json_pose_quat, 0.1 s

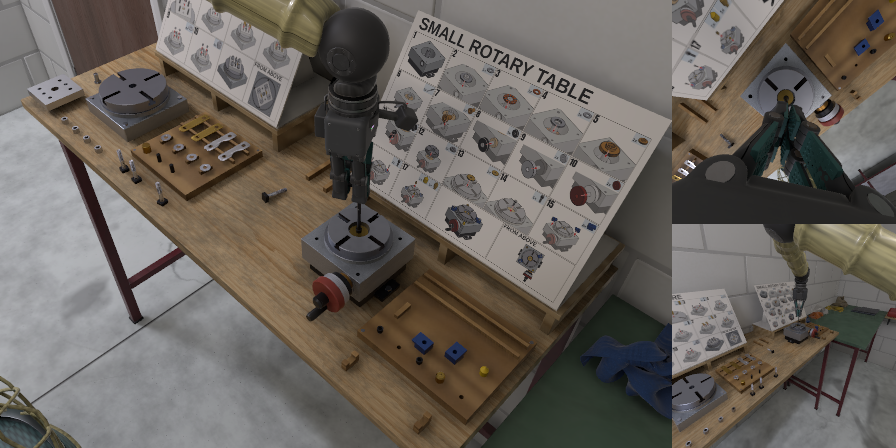R 706 -527 1042, 0 -1 -100, -92 -40 0, 4. Base. Camera 181 -946 1650, 53 45 -71, 65 -76 0
{"arm": {"position": [0.706, -0.527, 1.042], "rotation": [0.002, 0.836, -0.549, 0.003], "gripper": 0.004}, "base": [0.000, 0.000, 0.000]}

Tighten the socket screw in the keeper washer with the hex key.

{"arm": {"position": [0.708, -0.526, 1.040], "rotation": [0.001, 0.804, -0.595, -0.002], "gripper": 0.000}}
